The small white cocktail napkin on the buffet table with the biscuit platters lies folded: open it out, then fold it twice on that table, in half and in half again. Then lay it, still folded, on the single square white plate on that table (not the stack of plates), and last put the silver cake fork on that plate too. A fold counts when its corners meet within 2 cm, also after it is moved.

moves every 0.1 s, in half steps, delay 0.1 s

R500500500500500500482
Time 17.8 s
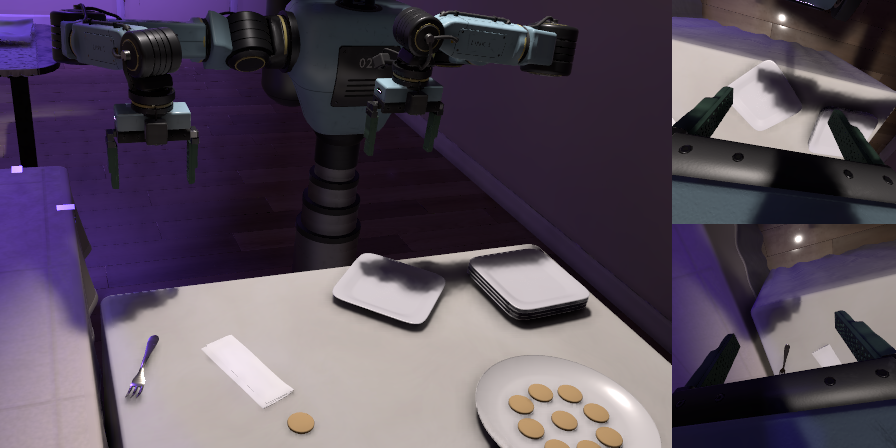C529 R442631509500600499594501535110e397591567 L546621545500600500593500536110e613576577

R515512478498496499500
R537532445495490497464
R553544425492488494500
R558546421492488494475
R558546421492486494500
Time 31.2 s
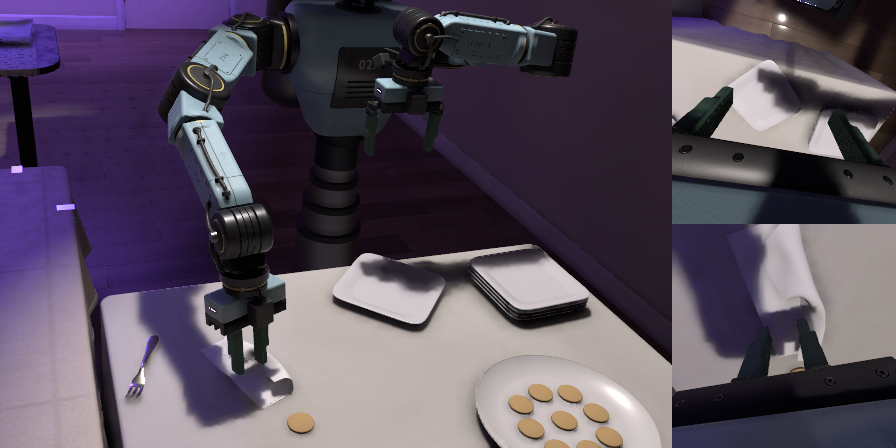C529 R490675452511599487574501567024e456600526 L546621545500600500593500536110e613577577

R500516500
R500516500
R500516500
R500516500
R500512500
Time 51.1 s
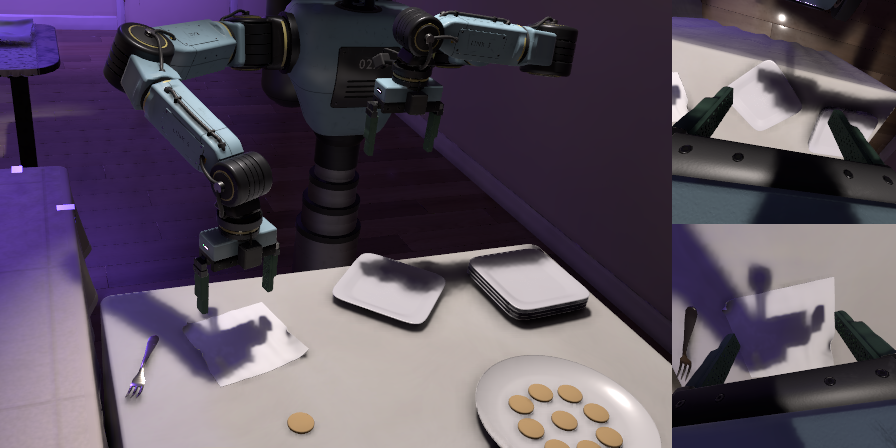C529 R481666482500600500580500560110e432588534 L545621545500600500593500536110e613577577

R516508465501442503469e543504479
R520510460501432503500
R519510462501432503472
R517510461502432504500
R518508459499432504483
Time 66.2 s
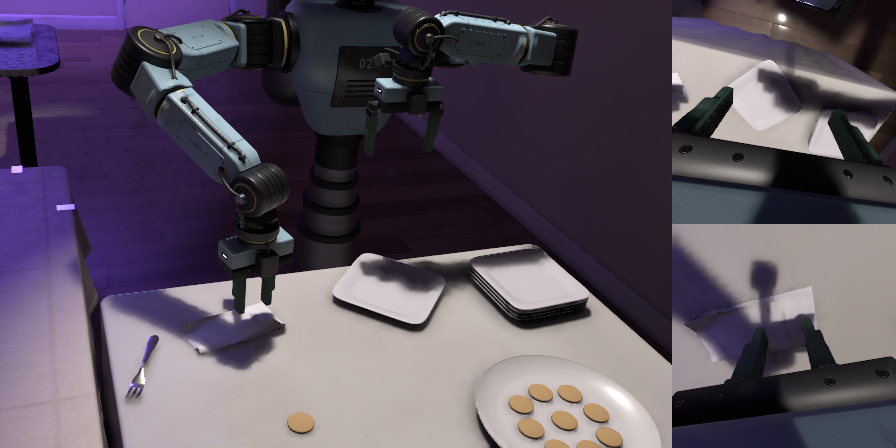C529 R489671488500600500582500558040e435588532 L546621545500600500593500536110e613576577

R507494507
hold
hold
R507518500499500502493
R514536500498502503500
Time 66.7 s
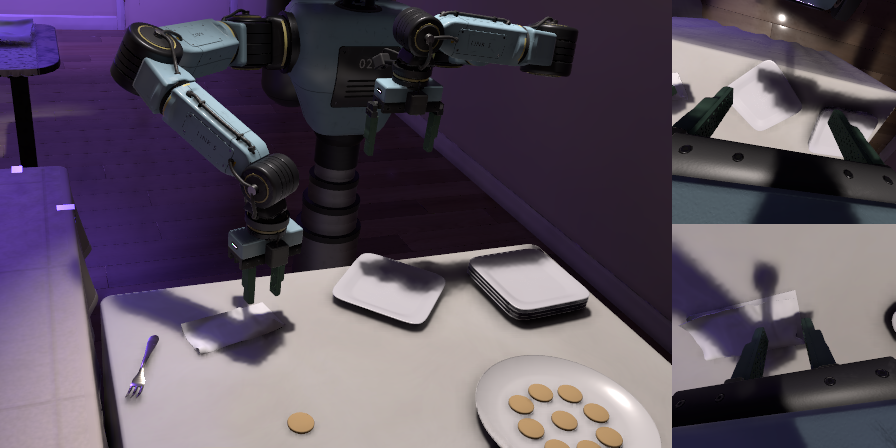C529 R491670490500600500582500558040e436588532 L546621546500600500593500536110e613576577

R516542501498502503500
R514540500498502503500
R509530501
R503520499499500502492
R495510497
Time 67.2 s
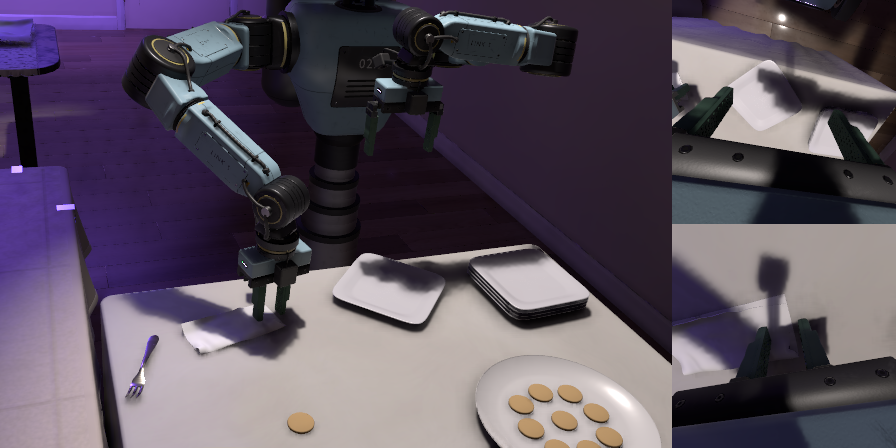C529 R494679490497600499582503557033e441592530 L546621545500600500593500536110e613576577

R494510498500500500490
R491510496499500502500
R494510498501498503493
R491510496499500504500
R492510497498500503495
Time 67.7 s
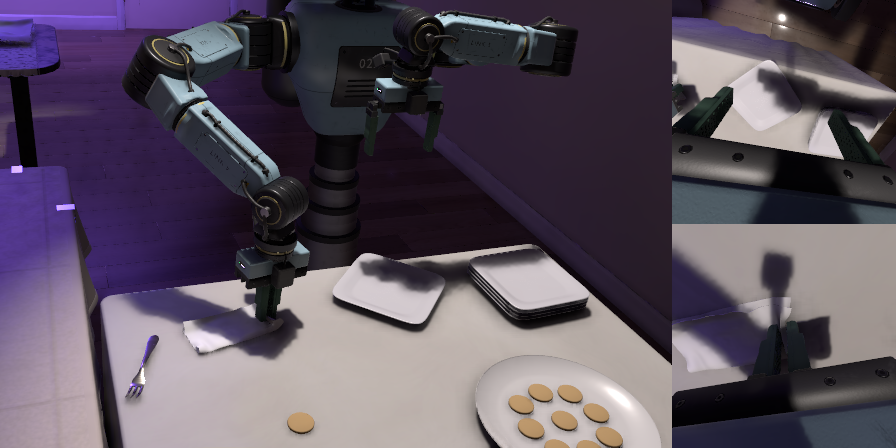C529 R493679489495600497582506557007e441591530 L546621546500600500593500536110e613577577

R489508495497500505500
R489508495498500506500
R491506496
hold
R494504498
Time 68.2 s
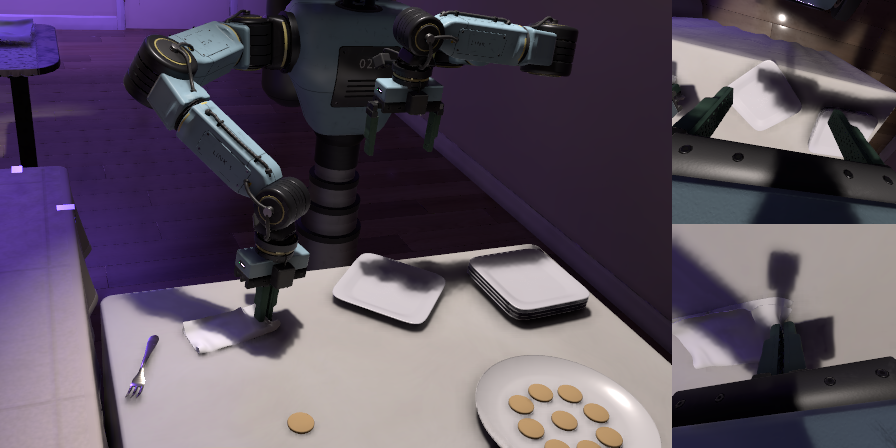C529 R492679488492600495582510557003e441591530 L546621546500600500593500536110e613577577

hold
R496502499
hold
hold
hold
R493478496507500490500
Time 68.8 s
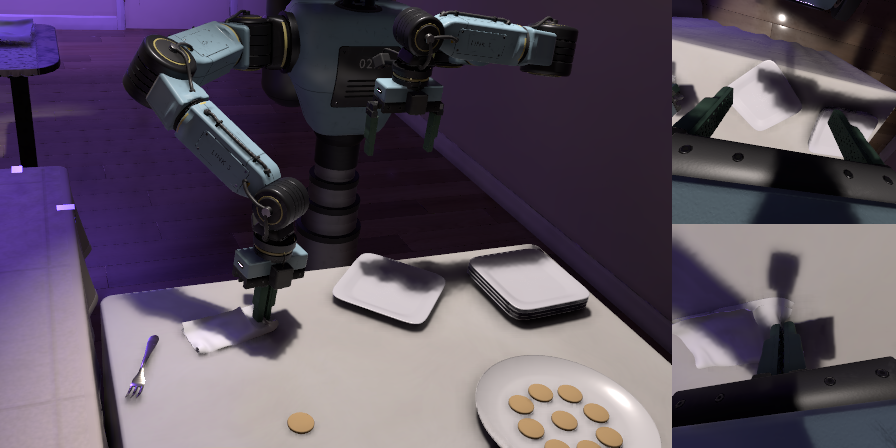C529 R491679488492600495582510556003e441591530 L546621546500600500593500536110e613576577

R487454491512500482500
R477444484509500487500
R467450478503500495500
R456460468504500493500
R446474461509500487500
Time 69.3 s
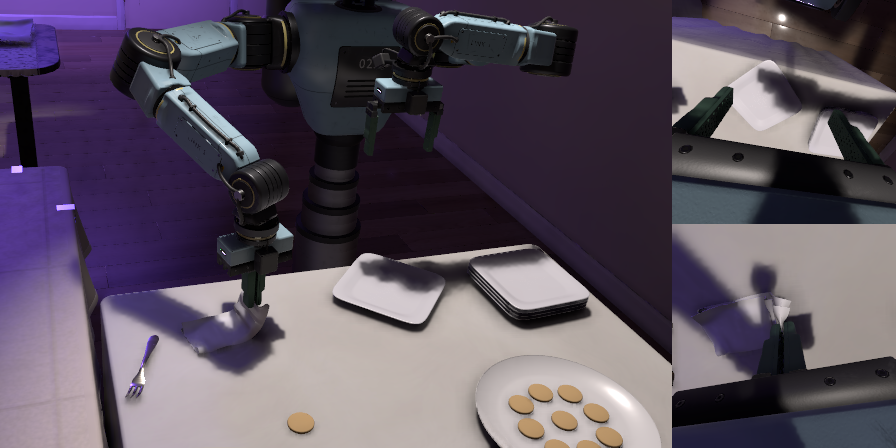C529 R486669485500600501582499557003e434589533 L546621546500600500593500536110e613576577

R443494459511500483500
R446514461512500482500
R450530466513500480500
R460540473513500480500
R473546479513500480500
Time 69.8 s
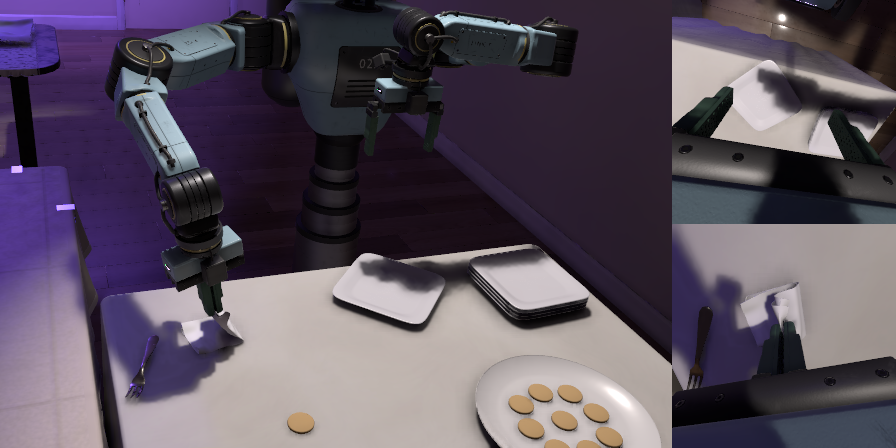C529 R470670474518597513580477555003e434598533 L546621545500600500593500536110e613577577

R483546486512500482510
R488528492507500490508
R493506496499500497507
R494494494
R491492492
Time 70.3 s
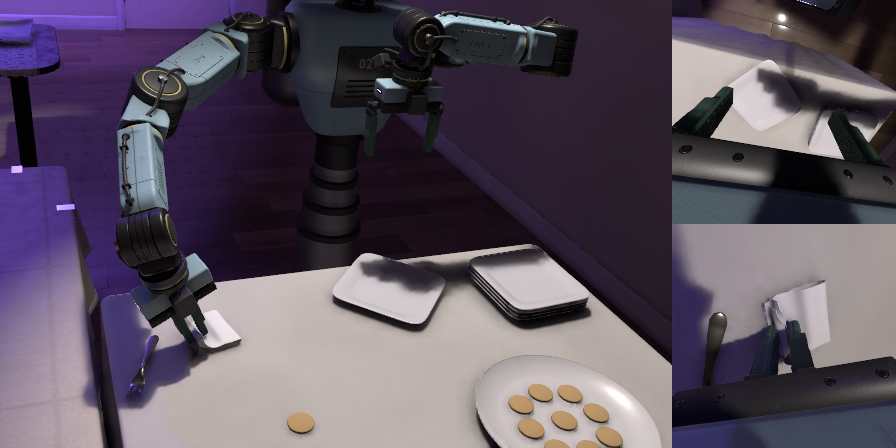C529 R467677471528594520577465554016e439604531 L546621546500600500593500536110e613576577

R486494488
R482492488
R488484492
R497474498500500500512
R503466507497500505500e474462507
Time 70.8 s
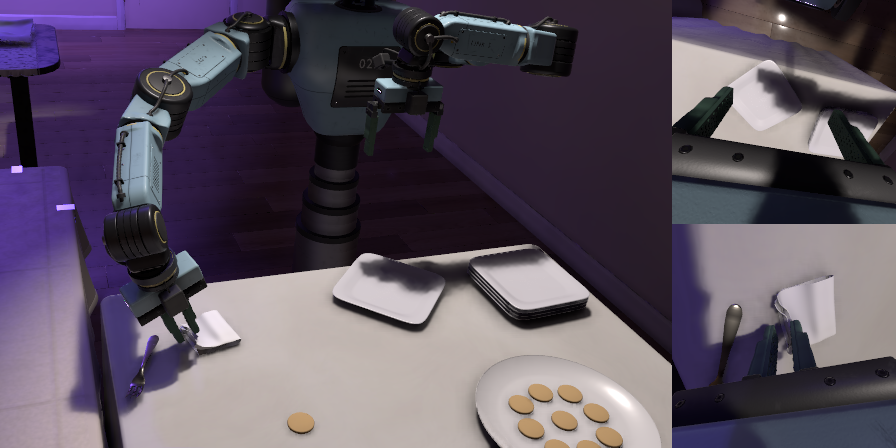C529 R463675469528594520577466553016e441605530 L546621545500600500593500536110e613577577

R509466516494500513538e461450512
R517478528488500521500e452454521
R525492538482500527540
R527496542480500530531
R527498542481500528500
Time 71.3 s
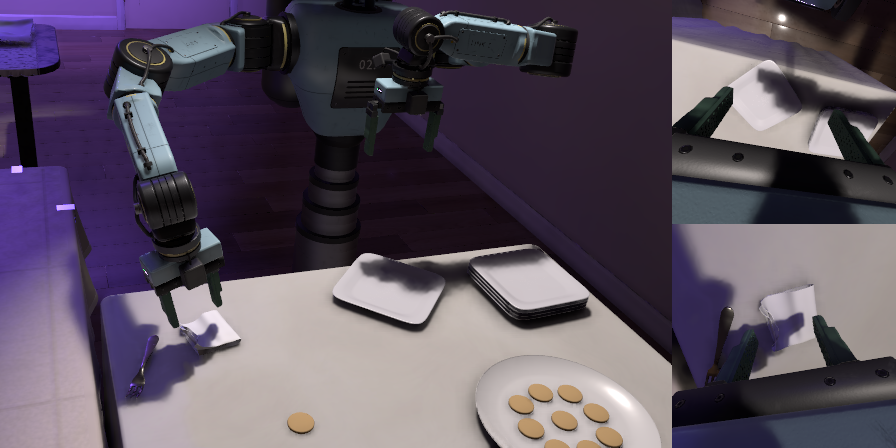C529 R467668474514598510581483556071e430593534 L546621545500600500593500536110e613577577

R520498528486500517500
hold
hold
hold
R516512494498500506483 L534500513
